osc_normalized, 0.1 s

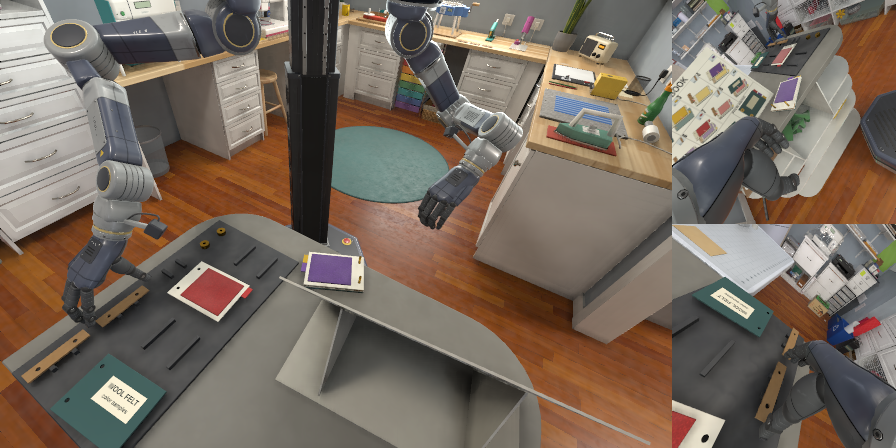R 490 -481 49, 0 0 -100, 73 -68 0, 96, tips 15 -13 123, 21 106 124, 4 106 125, -13 107 121, -28 101 104. L 404 230 104, 0 0 -100, -37 93 0, 41, tips 15 -19 124, 21 -75 125, 4 -74 125, -12 -75 121, -28 -76 109. Base. Camera 901 -167 597, -70 20 -69, 21 97 7

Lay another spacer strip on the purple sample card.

[0.003, 0.002, -0.016, 0.000, 0.000, 0.000, -1.00, 0.000, 0.000, 0.000, 0.000, 0.000, 0.000, 0.000, 0.000, 0.000, 0.000, 0.000, 0.000, 0.000, 0.000, 0.000, 0.000, 0.000, 0.000, 0.000, 0.000, 0.000, 0.16, 0.000, 0.000, 0.000, 0.000, 0.000, 0.000, 0.000, 0.000, 0.000, 0.000, 0.000, 0.000, 0.000, 0.000, 0.000, 0.000, 0.000, 0.000]
